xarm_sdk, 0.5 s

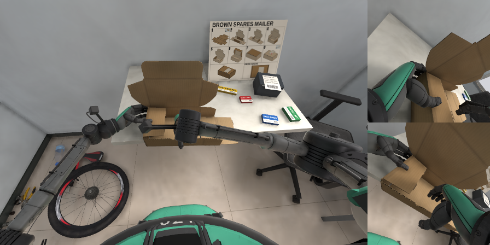R 392 -23 80, -5 1 -100, 100 -6 -5, 70, tips 15 5 124, 21 89 125, 4 89 125, -12 89 121, -27 89 109. L 515 100 71, -2 -99 -14, -99 0 14, 76, tips 22 -3 124, 21 -93 126, 5 -95 125, -12 -99 122, -27 -91 108. Base. Head -5 48. Camera 119 -7 535, 59 -6 -80, -9 -100 1
right.set_servo_cartesian([392.3, -22.9, 80.1, -177.3, -0.6, 86.5])
right.set_gripper_position(616)
right.move_thumb(14.6, 4.6, 124.3)
right.move_index(20.7, 89.2, 125.2)
right.move_middle(3.9, 89.1, 125.0)
right.move_ring(-12.3, 89.2, 121.2)
right.move_little(-26.9, 88.8, 109.1)
left.set_servo_cartesian([515.2, 99.7, 70.7, 136.0, -78.6, -46.6])
left.set_gripper_position(676)
left.move_thumb(21.6, -2.8, 124.3)
left.move_index(20.8, -93.1, 125.7)
left.move_middle(4.5, -95.2, 125.4)
left.move_ring(-12.2, -98.6, 121.8)
left.move_little(-27.4, -90.6, 108.2)
base.move(0.0, 0.0, 0.0)
head.move(-5.0, 47.9)

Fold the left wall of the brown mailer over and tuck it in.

right.set_servo_cartesian([391.1, 74.6, 104.0, -176.8, -0.1, 86.5])
right.set_gripper_position(618)
right.move_thumb(14.7, 4.6, 124.6)
right.move_index(20.7, 88.9, 125.5)
right.move_middle(3.9, 88.7, 125.3)
right.move_ring(-12.3, 89.5, 121.2)
right.move_little(-28.0, 91.3, 108.0)
left.set_servo_cartesian([514.4, 99.7, 67.0, 136.4, -78.5, -47.1])
left.set_gripper_position(650)
left.move_thumb(15.3, -4.6, 124.3)
left.move_index(20.8, -92.1, 125.8)
left.move_middle(4.4, -94.7, 125.4)
left.move_ring(-12.7, -98.4, 121.8)
left.move_little(-27.5, -89.6, 108.5)
base.move(-0.1, -0.2, 0.0)
